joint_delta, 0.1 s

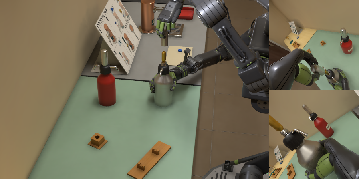R joints 35 28 -60 108 -145 17 -86, 440 104 89, -12 98 -14, 99 12 1, 66, tips 15 6 124, 21 87 125, 4 87 125, -12 89 122, -27 95 107. L joints 144 7 -116 82 117 -110 129, 441 80 348, 3 -3 -100, -30 -95 2, 20, tips 15 -29 124, 24 -65 125, 6 -64 124, -10 -43 56, -22 -42 51. Torso joints 355. Base. Camera 25 1679 1226, 27 -77 -57, -95 -31 -2

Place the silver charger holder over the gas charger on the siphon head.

R500500500501501503501485t501547490i500477499m500487497r501492499l501497501 L491499488510508496538485t503476491i498513496m500510496r500500500l500500500 B500500500
